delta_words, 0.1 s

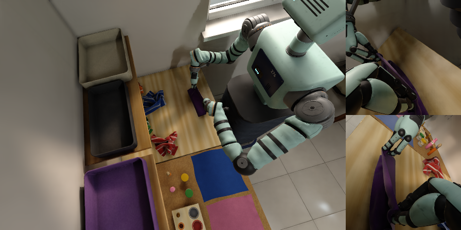R 83 884 585, 0 100 0, -23 0 -97, 0, tips 13 34 106, 18 42 105, 3 39 106. L 153 899 437, 0 100 1, 29 1 -96, 0, tips 11 -34 105, 20 -38 104, 2 -39 106. Base. Camera 955, -6 92 40, 100 7 0

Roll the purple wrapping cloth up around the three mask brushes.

R right 8 down 4 away 4 tipaway 0t501518494i499489496m501494497 L right 3 down 2 tipaway 0t503484494i496508496m502507496 B500500500
